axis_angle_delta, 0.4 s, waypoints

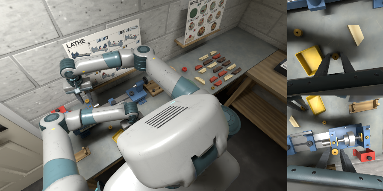R 621 79 198, 0 0 -100, 31 95 -1, 38. L 380 -79 21, 0 0 -100, 0 -100 0, 39. Base. Camera 49 83 926, 47 -34 -82, -57 -82 1

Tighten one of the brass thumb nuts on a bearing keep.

right rotation: 0.00 0.00 1.00 33.6
left position: 0.0 -0.1 0.0; rotation: 0.08 0.01 1.00 0.4; gripper: 3.8
base: 0.0 0.0 0.0
